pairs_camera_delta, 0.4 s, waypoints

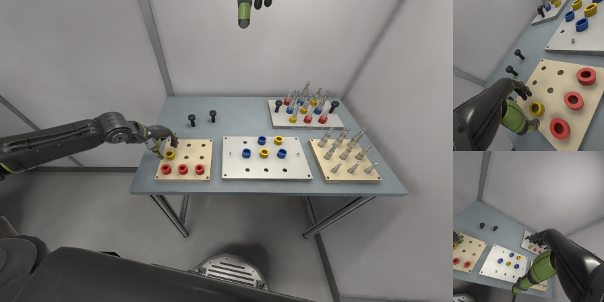R 34 -216 250, 0 63 77, 18 -76 62, 96, tips 15 -12 123, 21 106 124, 4 106 125, -13 107 122, -28 104 102. L -225 -3 635, 0 63 78, -49 68 -55, 52, tips 15 -13 124, 24 -80 125, 6 -81 125, -10 -40 66, -21 -39 59. Base. Camera 552, 0 -63 -77

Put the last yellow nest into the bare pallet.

R: position x=+0 y=+0 z=+0 thumb thumb_x=+0 thumb_y=+0 thumb_z=+0 | L: position x=+0 y=+10 z=+12 grip=-14 thumb thumb_x=+0 thumb_y=-7 thumb_z=+0 index index_x=+0 index_y=+7 index_z=+0 middle middle_x=+0 middle_y=+9 middle_z=+0 ring ring_x=+0 ring_y=+0 ring_z=+0 little little_x=+1 little_y=+0 little_z=-1 | base forward=+0 left=+0 turn_left=+0.0
